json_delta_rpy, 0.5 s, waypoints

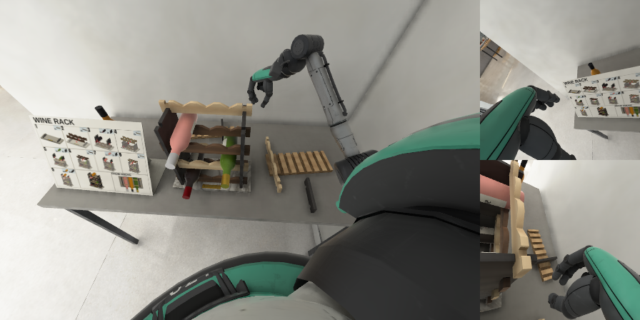R 525 -340 316, 4 0 -100, 92 39 4, 20, tips 15 29 125, 24 64 125, 6 64 125, -10 40 66, -22 39 60. L 484 355 567, 0 0 -100, -100 0 0, 96, tips 15 12 123, 21 -106 124, 4 -106 125, -13 -107 122, -28 -104 102. Base. Head -27 50. Camera 80 -35 657, 55 -29 -78, -45 -89 1

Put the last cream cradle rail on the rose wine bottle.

{"right": {"position": {"x": -59.0, "y": -42.7, "z": -174.0}, "rotation": {"roll": 0.3, "pitch": 2.2, "yaw": 33.7}, "thumb": {"thumb_x": -0.1, "thumb_y": 0.1, "thumb_z": 0.0}, "index": {"index_x": 0.0, "index_y": -0.1, "index_z": 0.0}, "middle": {"middle_x": 0.0, "middle_y": 0.7, "middle_z": 0.0}, "ring": {"ring_x": -0.1, "ring_y": 0.8, "ring_z": -0.7}, "little": {"little_x": 0.2, "little_y": 0.0, "little_z": 0.1}}, "left": {"position": {"x": 0.2, "y": 0.0, "z": 0.0}}, "base": {"forward": 0.1, "left": 0.0, "turn_left": 0.0}, "head": {"pan": 0.1, "tilt": 0.0}}
